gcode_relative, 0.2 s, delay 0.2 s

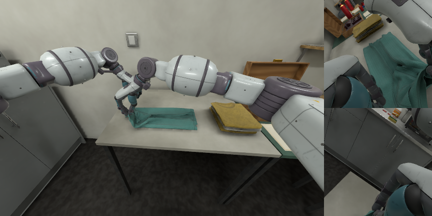R 704 201 102, 0 3 -100, -2 100 3, 0, tips 20 53 151, 27 70 155, 5 65 153. L 849 215 103, 1 4 -100, -1 100 4, 0, tips 20 -52 152, 30 -65 154, 6 -64 154. Base. Head 3 35. Camera 267 5 442, 82 4 -57, 5 -100 0

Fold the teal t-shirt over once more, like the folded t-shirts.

T1 G91 G1 X-0.5 Y9.4 Z-8.2 A-0.5 B0.0 C0.0 S0.0
T2 G91 G1 X-0.5 Y8.2 Z-1.9 A-0.6 B-0.1 C0.0 S16.6
T2 M100 (thumb) 0.0 16.2 0.7
T2 M100 (index) 1.1 -14.7 1.8
T2 M100 (middle) -0.5 -15.5 2.1
